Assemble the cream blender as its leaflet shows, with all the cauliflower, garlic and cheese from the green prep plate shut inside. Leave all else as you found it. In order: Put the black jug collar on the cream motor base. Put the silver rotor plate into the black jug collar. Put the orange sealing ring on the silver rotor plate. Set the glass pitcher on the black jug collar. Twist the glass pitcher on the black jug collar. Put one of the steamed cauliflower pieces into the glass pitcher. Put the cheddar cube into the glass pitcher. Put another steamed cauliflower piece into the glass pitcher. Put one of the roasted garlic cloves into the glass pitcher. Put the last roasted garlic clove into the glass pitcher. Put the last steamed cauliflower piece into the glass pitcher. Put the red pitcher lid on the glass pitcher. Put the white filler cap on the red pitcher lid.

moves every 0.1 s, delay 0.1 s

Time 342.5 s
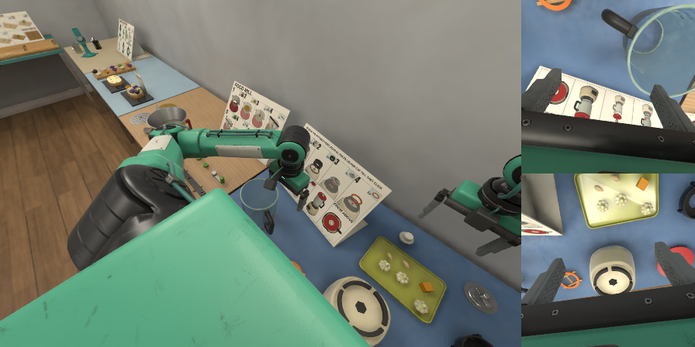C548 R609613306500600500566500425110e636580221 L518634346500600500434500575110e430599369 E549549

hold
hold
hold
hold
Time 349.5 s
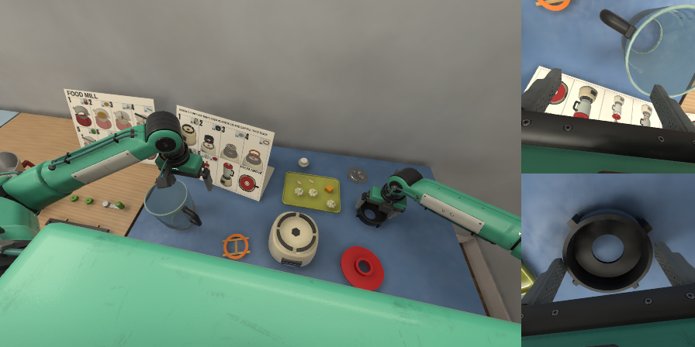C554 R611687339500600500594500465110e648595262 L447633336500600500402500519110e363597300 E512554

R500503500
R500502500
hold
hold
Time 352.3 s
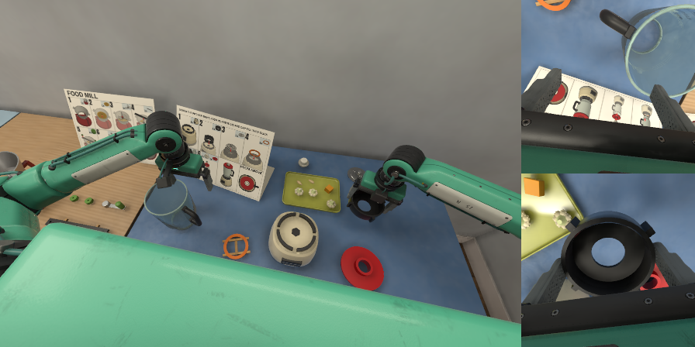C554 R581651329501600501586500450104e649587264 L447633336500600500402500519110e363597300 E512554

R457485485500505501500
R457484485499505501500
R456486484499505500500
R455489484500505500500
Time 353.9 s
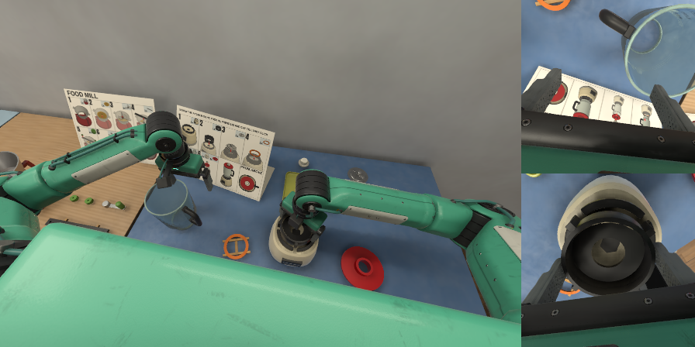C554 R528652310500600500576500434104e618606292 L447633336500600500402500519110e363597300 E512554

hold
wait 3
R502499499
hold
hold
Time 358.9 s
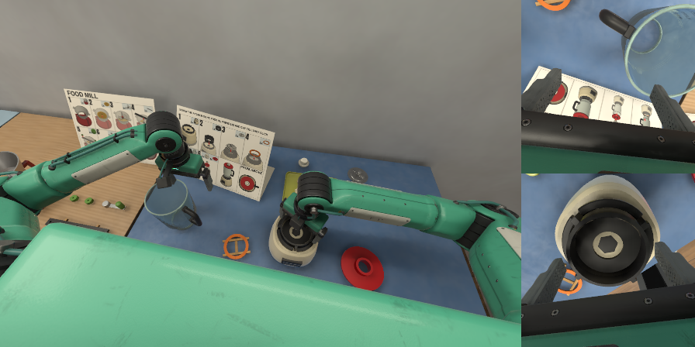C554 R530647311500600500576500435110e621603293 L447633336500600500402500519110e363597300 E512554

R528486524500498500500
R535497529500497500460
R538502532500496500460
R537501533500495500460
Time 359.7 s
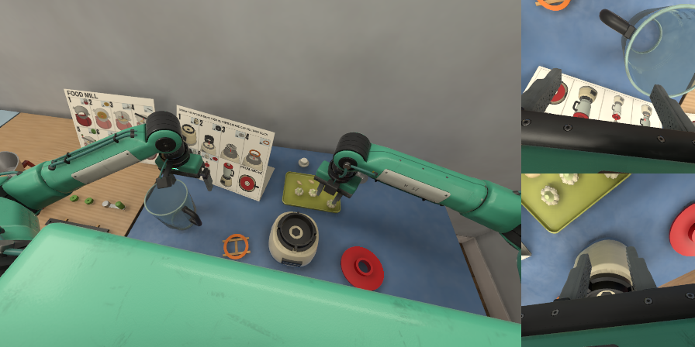C554 R559646337499600500583500444044e636591285 L447633336500600500402500519110e363597300 E512554

R535508531500495500500
R535509531500495500500
R534511531501495500500
R533513530501495500500
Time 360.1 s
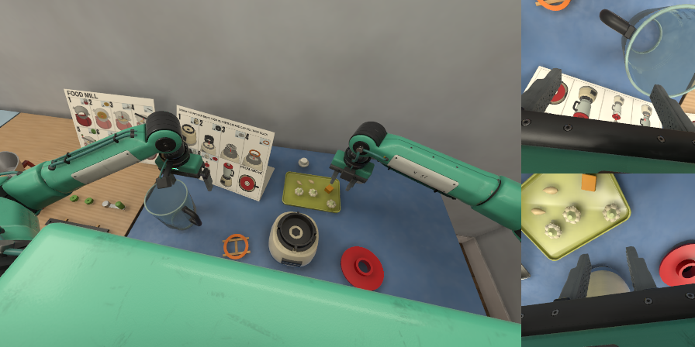C554 R573650351499600499587500451044e637589284 L447633336500600500402500519110e363597300 E512554

R534513530501495499500
R535512531501495499500
R535513532501495500500
R535514530501495500500
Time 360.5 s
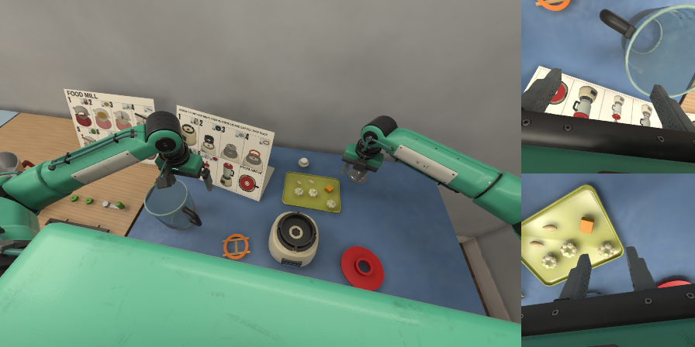C554 R588656365499600500591500458044e636588286 L447633336500600500402500519110e363597300 E512554

R534514530501495500500
R533514529500495500500
R531516528500495499500
R530520527501495499500
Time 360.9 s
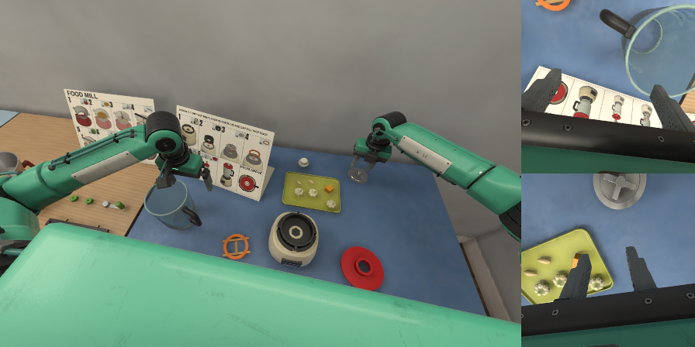C554 R602663378499600499593500465044e631589291 L447633336500600500402500519110e363597300 E512554

R524525522501496500500
R518527515
R511527509
R507524506501500499500
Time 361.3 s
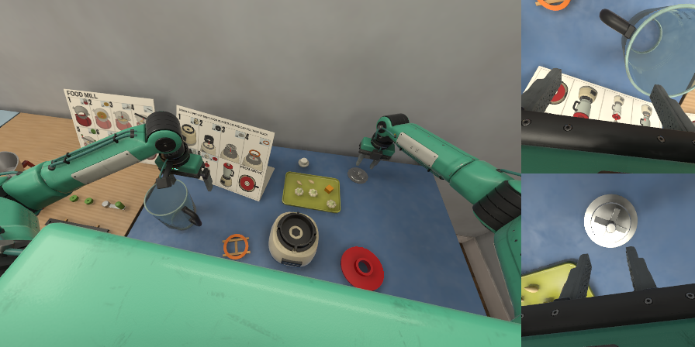C554 R610673385499600499595501468044e623593296 L447633336500600500402500519110e363597300 E512554

R503519503
R502512501
R500506500
R500502499
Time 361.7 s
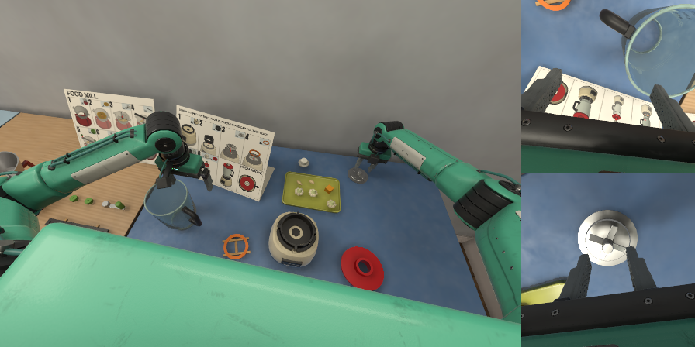C554 R612680387499600500595501468044e619595298 L447633336500600500402500519110e363597300 E512554

hold
hold
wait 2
R500500498
R500502498
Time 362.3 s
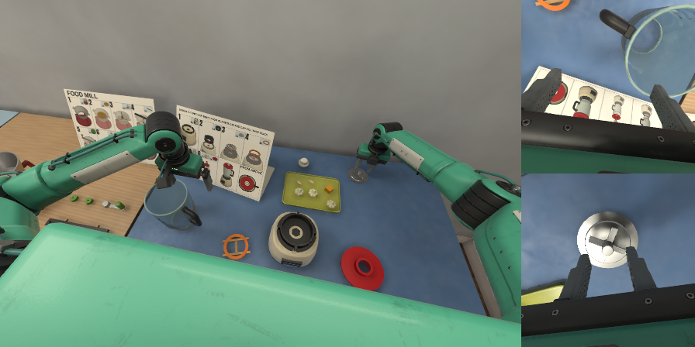C554 R612681387500600500595500468044e619596298 L447633336500600500402500519110e363597300 E512554

R500504499
R500505499
R500505498
R499505498
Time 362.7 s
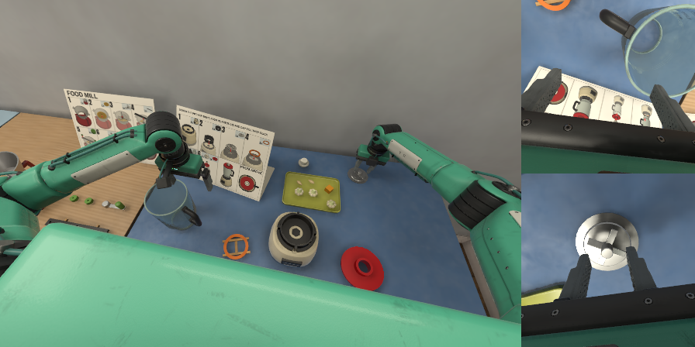C554 R612683386499600500595500468044e618597298 L447633336500600500402500519110e363597300 E512554

R499505498
R500505499
R501504499
R501504499
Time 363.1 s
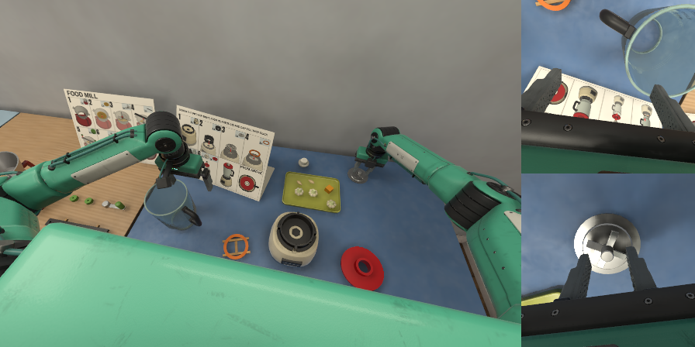C554 R612686386499600500595500468044e617598299 L447633336500600500402500519110e363597300 E512554

R500505498
R500505498
R501505498
R500504498
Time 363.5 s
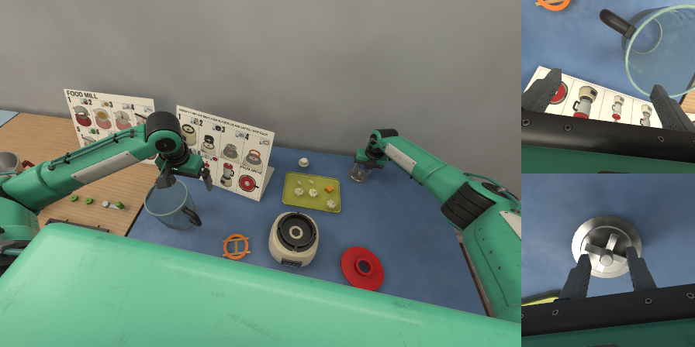C554 R612688386500600500595500468044e616599299 L447633336500600500402500519110e363597300 E512554

hold
R500499499
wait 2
R500499499500500499460
R500499499500500499460
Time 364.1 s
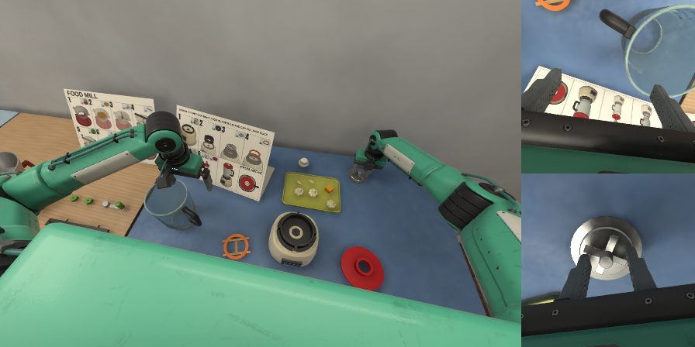C554 R612689386500600500595500468044e615599299 L447633336500600500402500519110e363597300 E512554

R500499499500500500460
R501499498500500500479
hold
hold
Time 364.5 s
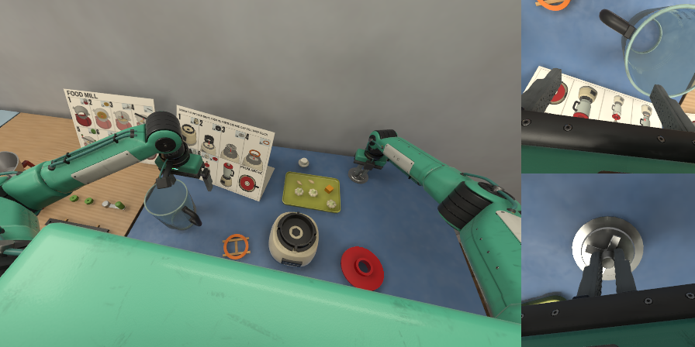C554 R612689386500600500595500468015e615599299 L447633336500600500402500519110e363597300 E512554

hold
hold
R500493499
R500487499
R499478499
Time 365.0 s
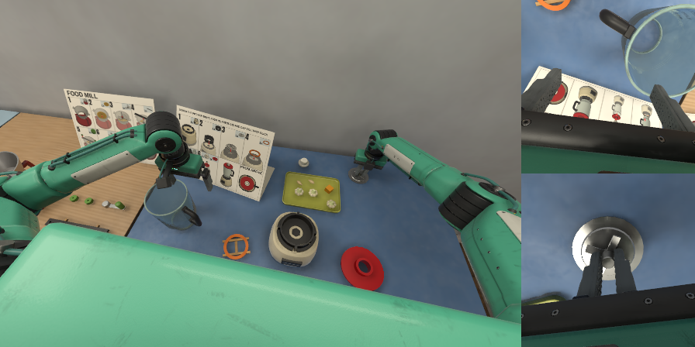C554 R612687386501600500595499468015e616598299 L447633336500600500402500519110e363597299 E512554

R498471497
R496462495
R491460490500500501500
R484462484
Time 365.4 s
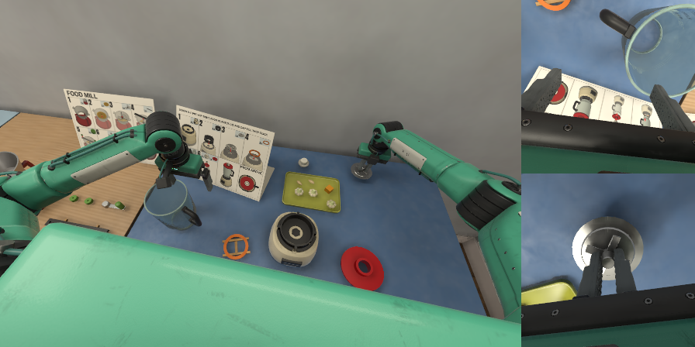C554 R611675385501600500595499468015e625592295 L447633336500600500402500519110e363597299 E512554

R477466479500499501500
R471473473e516496486
R467478469500499500500
R464481466499499500500
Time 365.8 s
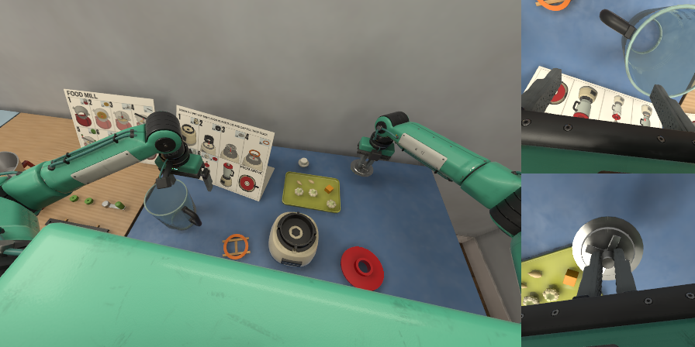C554 R600662376500600501595500469015e633589288 L447633336500600500402500519110e363597300 E512554

R464482466499499501500
R464483467499499501500
R465483468500498500500
R465482467
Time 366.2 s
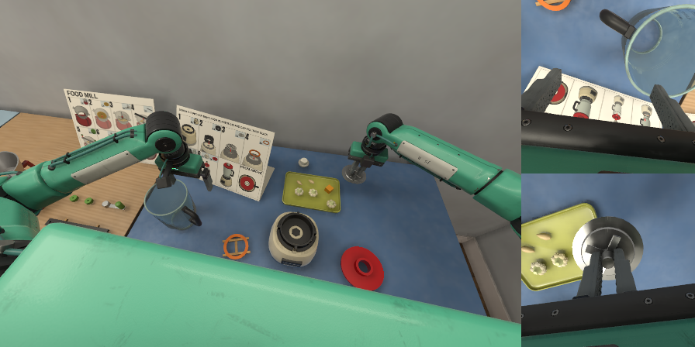C554 R584654360500600501596500471015e637588284 L447633336500600500402500519110e363597300 E512554

R465482466
R464483466499499501500
R464484467
R463484467499499501500
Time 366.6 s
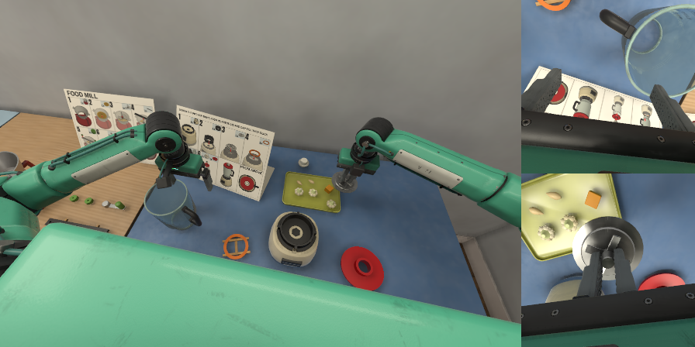C554 R569647347500600500596500472015e638587284 L447633336500600500402500519110e363597300 E512554

R464485467500498500500
R464487466
R463490466
R465493466499499500500
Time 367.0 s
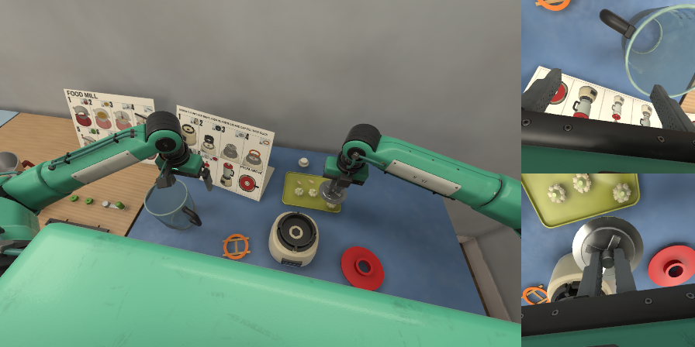C554 R554641333500600501596500474015e635589287 L447633336500600500402500519110e363597300 E512554

R466495466
R466497466500499501500
R466499466500498501500
R467500468
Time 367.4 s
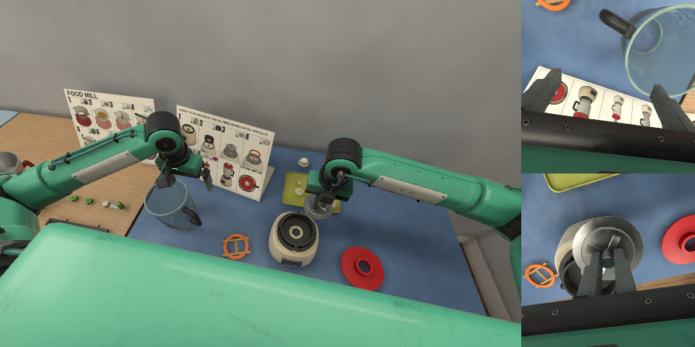C554 R541640320500600500597500475015e628593292 L447633336500600500402500519110e363597300 E512554

R471502473
R479509480
R488515487
R495516493
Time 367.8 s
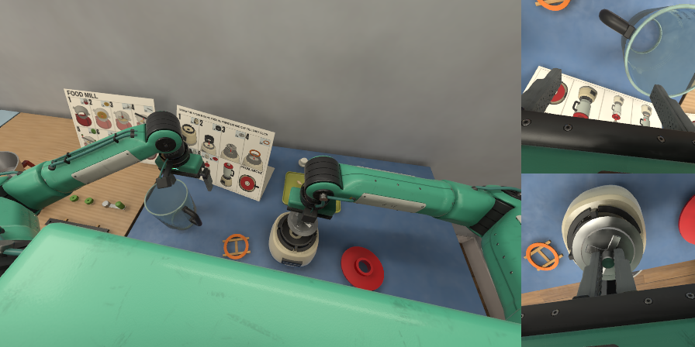C554 R530644310500600500597500476015e621598295 L447633336500600500402500519110e363597300 E512554

R498512497
R500506499
hold
hold
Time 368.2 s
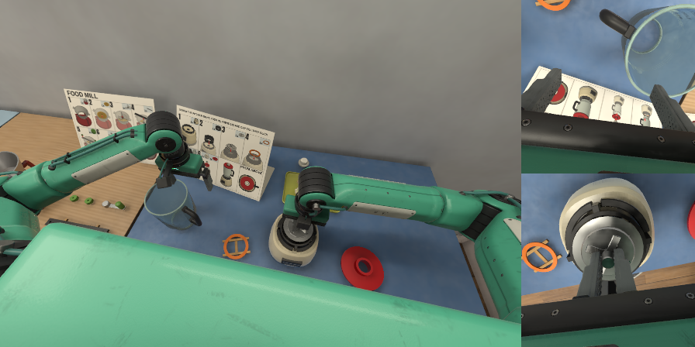C554 R529648310500600500597500476015e620600295 L447633336500600500402500519110e363597300 E512554

hold
R500499499
R500500499
R500501498
R499501497
R499501497
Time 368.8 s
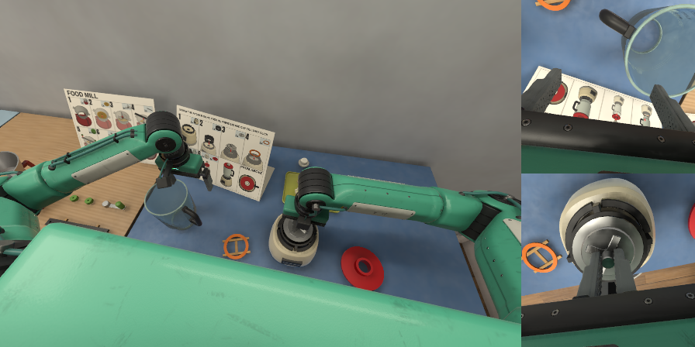C554 R529649309500600500597500476015e620601295 L447633336500600500402500519110e363597300 E512554

R500502497
R500504497
R501505498
R500504499
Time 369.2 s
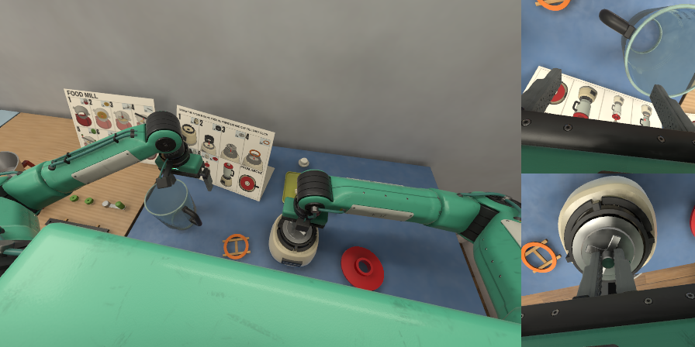C554 R528650309499600500597501476015e620602294 L447633336500600500402500519110e363597300 E512554

R500504499
R500504499
R500504499
R500505499
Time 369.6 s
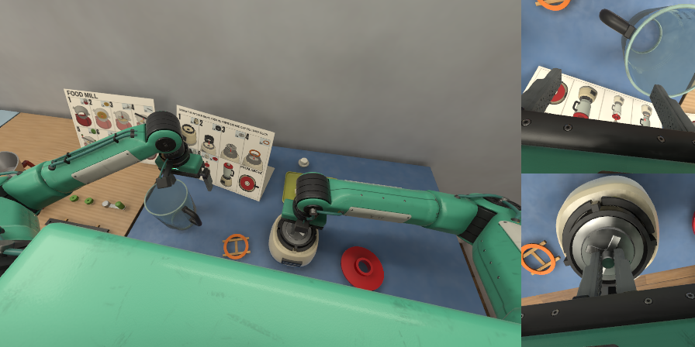C554 R528653309500600500597500476015e620602294 L447633336500600500402500519110e363597300 E512554

R501505498
R501505498500500500500
R500504499
R500504499
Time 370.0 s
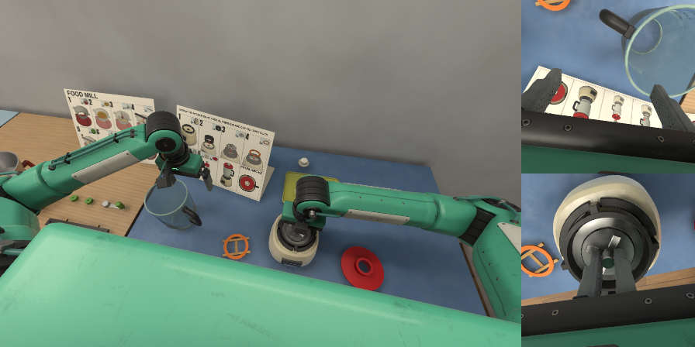C554 R528655309500600500597500476015e620603293 L447633336500600500402500519110e363597300 E512554

R501503499
R501503499
R501499499
hold
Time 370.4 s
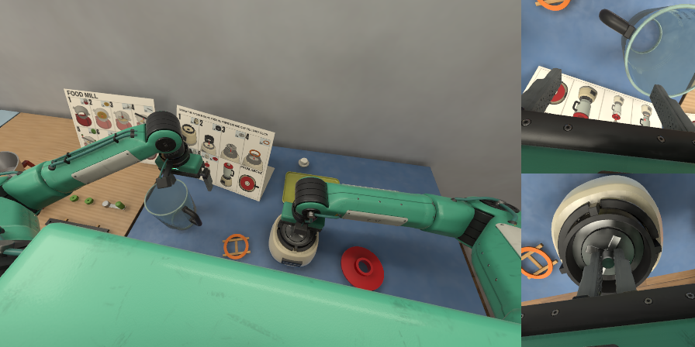C554 R528656309500600500597500476015e620604293 L447633336500600500402500519110e363597300 E512554

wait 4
R500499498
R500500498500500500521
hold
hold
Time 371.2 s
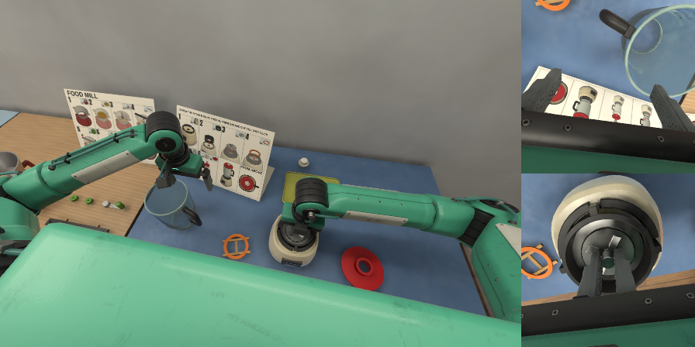C554 R528656309500600500597500476036e620604293 L447633336500600500402500519110e363597300 E512554

hold
hold
R501500499
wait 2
R501496499 L504499496
R501491499 L507499493500499500500
R501484499 L511500489500498500500e505502506
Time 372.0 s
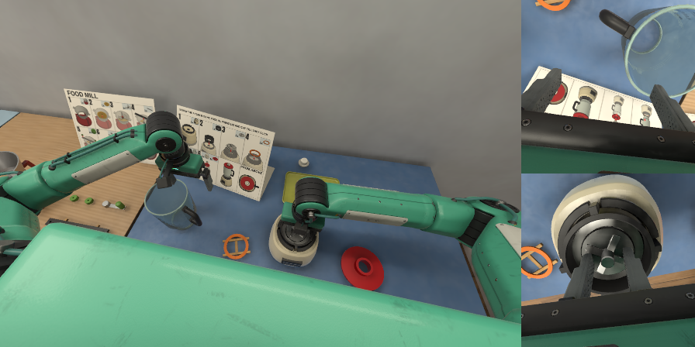C554 R528655309500600500597500476036e620603293 L448633335500600500402500519110e364598300 E512554

R501479499 L514500485500497500500e506498510
R505475501 L518500482500496500500e509500513
R510475504 L521499479500496500500e511501515
R519479509 L523500476500496500500e514503516
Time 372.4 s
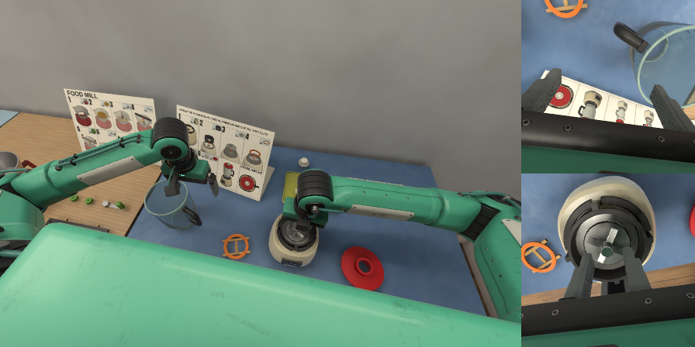C554 R530645310500600500597500476036e622598295 L455633328500600500401500514110e367598305 E512554

R527487514 L525501475500496500500e517503518
R532496515 L526501474500495500500e520505520
R534502516 L527501473500495500500e523503522
R534504516 L526504473500495500500e524501524
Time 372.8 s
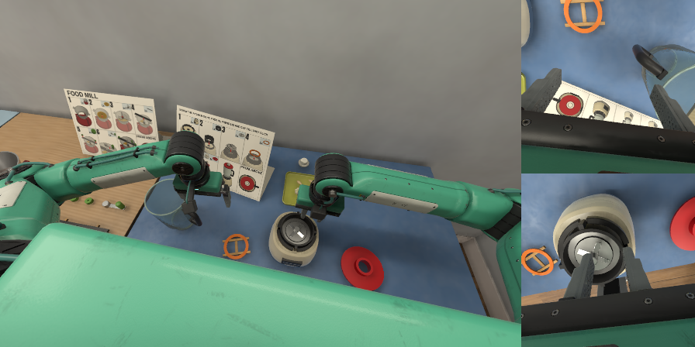C554 R542643316500600500597500476036e631593289 L466634317500600500400500507110e375599314 E512554

R534504516 L525507475500495500500e524498524
R534504517 L522514478500495500500e523503518
R533502518 L519520481500495500500e520512508
R532503517 L513527486499496499500e512518497
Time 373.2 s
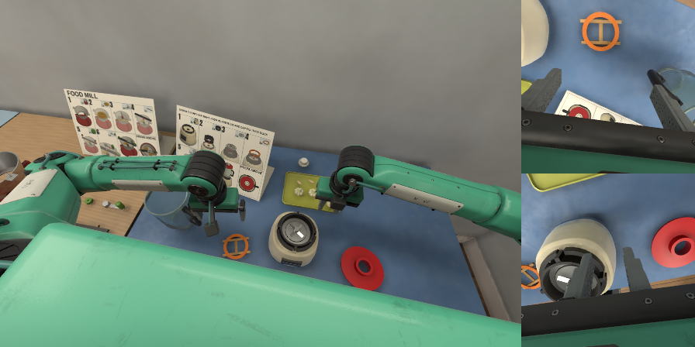C554 R557645324500600500597500476036e639589281 L475640308499600501400499499110e385602321 E512554

R532503516 L508531491499496499500e505517492
R533503516 L503533495500495500500
R532503516 L501533498501495500500
R532504516 L500534498500495500500
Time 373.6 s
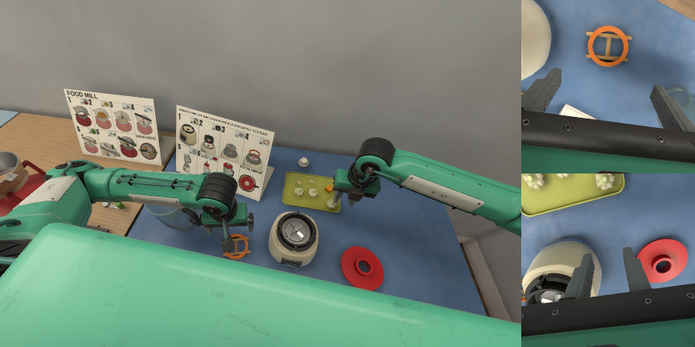C554 R569646331500600500597500476036e644585275 L477652306499600500400499493110e386608317 E512554

R533504516 L499535498500495500500
R532504516 L499534499
R532504516 L500533499500498499500
R528503515 L500529499
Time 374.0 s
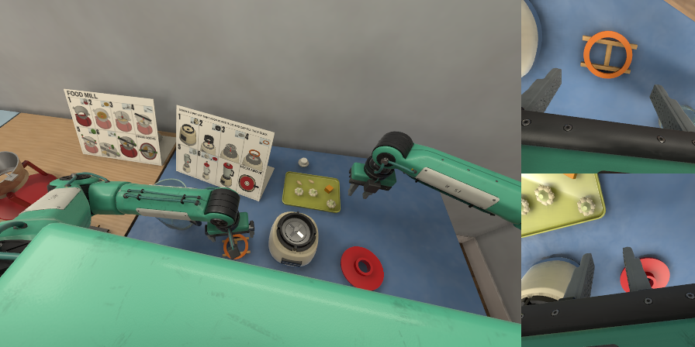C554 R584648339500600500597500476036e647583271 L477669306499600500401499487110e385613312 E512554

R525503514 L500527498
R520502511 L500522499
R516502509 L501518499
R512501506 L501513499
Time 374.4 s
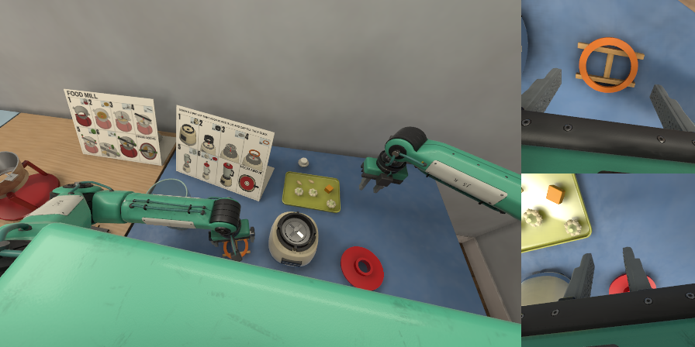C554 R593649344499600500597500476036e648582270 L477679306500600499401500487110e385617309 E512554

R508500504 L500509498
R504499502 L499504498
R501499500 L499501499
hold
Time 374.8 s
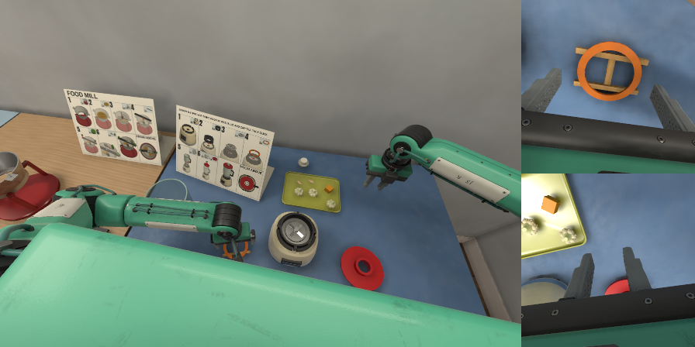C554 R596650346500600500597500476036e648582270 L478682306500600500401500487110e385617308 E512554

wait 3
R498499499 L500499499
hold
hold
L499499499
